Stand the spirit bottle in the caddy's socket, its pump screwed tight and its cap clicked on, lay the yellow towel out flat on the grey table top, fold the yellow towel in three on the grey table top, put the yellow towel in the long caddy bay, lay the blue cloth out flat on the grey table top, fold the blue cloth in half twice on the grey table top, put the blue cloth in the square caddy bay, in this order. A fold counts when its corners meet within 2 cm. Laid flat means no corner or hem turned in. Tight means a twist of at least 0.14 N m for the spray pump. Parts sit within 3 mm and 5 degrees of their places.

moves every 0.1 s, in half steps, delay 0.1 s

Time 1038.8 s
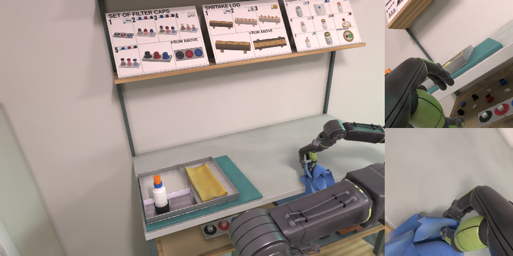C524 R616660479508599489444514582000t516542623i523555625m507555624r490543556l478542551e702623468 L539672411473571565528570434052t515487624i523420625m506419625r490460566l479461560e524595335

R503498500
R500500506497500497500
R496500510493498496500
R493502515490496493500
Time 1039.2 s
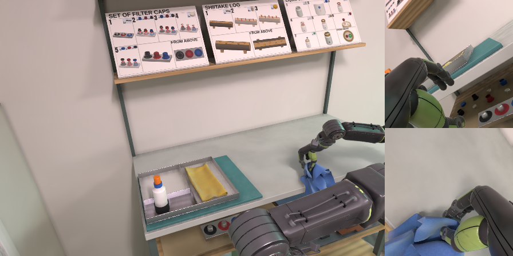C524 R615660480509599487444516582000t516542623i523555625m507555624r490543556l478542551e701623468 L539672411472571565528570434052t515487624i523420625m506419625r490460566l479461560e524595335

R493506521489494491500
R490506524486492491500
R488506528486494491500
R488506528486494491500
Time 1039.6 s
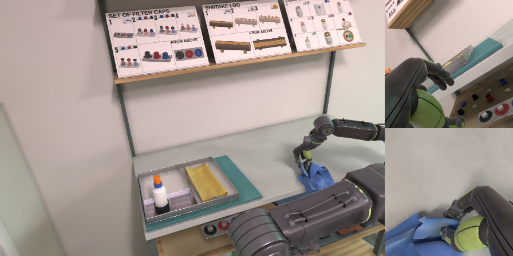C524 R613661484517596478442527577000t516542623i523555625m507555624r490543556l478542551e696621469 L539672411472571565528570434052t515487624i523420625m506419625r490460566l479461560e524595335

R490506527487496490500
R490506527487496490500
R490504527487498490500
R492504527487498490500
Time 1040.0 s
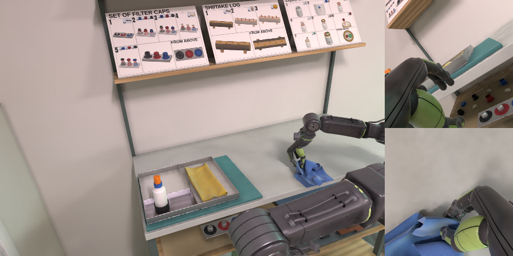C524 R611663490525592469442540571000t516542623i523555625m507555624r490543556l478542551e688618469 L539672411472571565528570434052t515487624i523420625m506419625r490460566l479461560e524595335

R494502525489498491500
R494500520493498493500
R496500513494498494500
R498500507
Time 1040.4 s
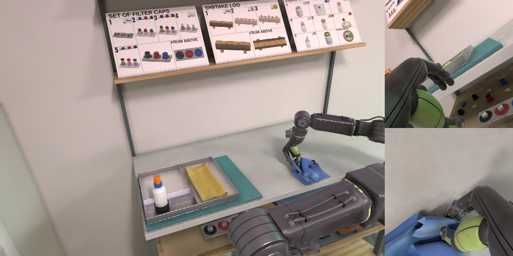C524 R609664495531587462444549567000t516542623i523555625m507555624r490543556l478542551e679615467 L539672411472571565528570434052t515487624i523420625m506419625r490460566l479461560e524595335

hold
hold
hold
hold
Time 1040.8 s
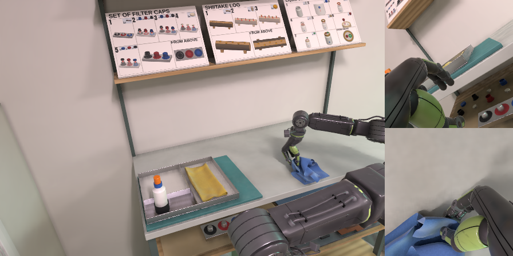C524 R609664495532587462445550567000t516542623i523555625m507555624r490543556l478542551e677614467 L539672411472571565528570434052t515487624i523420625m506419625r490460566l479461560e524595335

hold
R503498497
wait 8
R500498500503500503500
R499500504506500506500t501509496i499494497m499497498r500499502l500499501
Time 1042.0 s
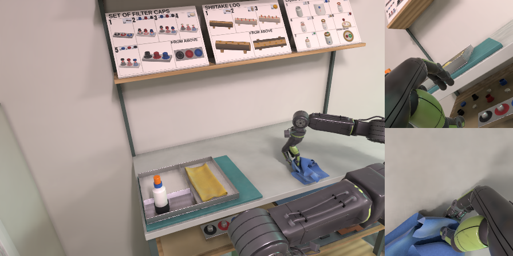C524 R609664495532587462445550567000t516542623i523555625m507555624r490543556l478542551e677614467 L539672411473571565528570434052t515487624i523420625m506419625r490460566l479461560e524595335

R498502507510500507500t500498500i500501499m500503500r500499503l500499503
R497502508513500510500t500490501i501507500m500507501r500498508l501498507
R494500508515500513500t499484502i500512500m500512501r500499505e523504506
R494498508517500514500t500488502i500509501m500507501
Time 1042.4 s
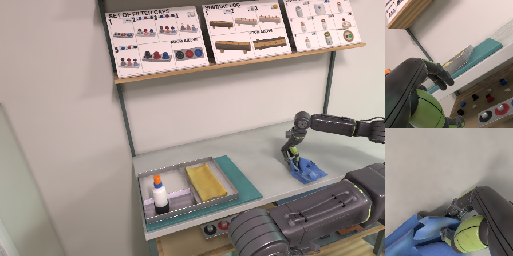C524 R608665497528591468442542570003t515539623i523557625m506558624r490541560l478540554e680616467 L539672411473571565528570434052t515487624i523420625m506419625r490460566l479461560e524595335

R497498508518500516500t500490501i500509501m500508501r500500502l500500502
R498498507520500517500t500495500m500505500
R498498507520500517500t500494500i500506500m500507500r500500502
R498496507520500517500t500497500i500503500m500503500r500500502l500500501
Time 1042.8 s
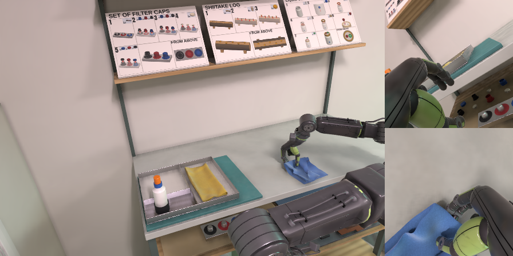C524 R606665500517597480438526574029t515525625i524569626m506568626r490541564l479539559e687618469 L539672411473571565528570434052t515487624i523420625m506419625r490460566l479461560e524595335

R501496507518500516500t500495500i500504500m500504500
R503496506518500516500t500496500i500504500m500504500
R504496504518500516500
R503498503517500514500t500497500
